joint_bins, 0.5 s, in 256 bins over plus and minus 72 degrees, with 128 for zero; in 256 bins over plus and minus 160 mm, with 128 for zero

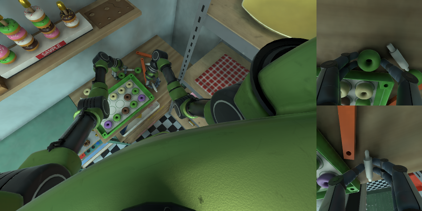R joints 0 15 78 41 -105 96, 506 -156 22, -22 -1 -98, 9 -100 -1, 15, tips 0 -18 145, 12 14 147, -12 15 146. L joints -11 37 43 38 -63 109, 684 40 20, -1 0 -100, 34 -94 0, 49, tips 0 34 145, 12 -32 147, -12 -33 146. Torso joints 690. Base. Camera 85 -20 848, 30 -12 -94, -37 -93 0

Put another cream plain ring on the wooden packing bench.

120 127 142 130 132 148 143 128 103 129 128 153 128 128 152 128 135 108 174 123 106 142 173 128 143 128 128 114 128 128 116 128 128 128 128 128
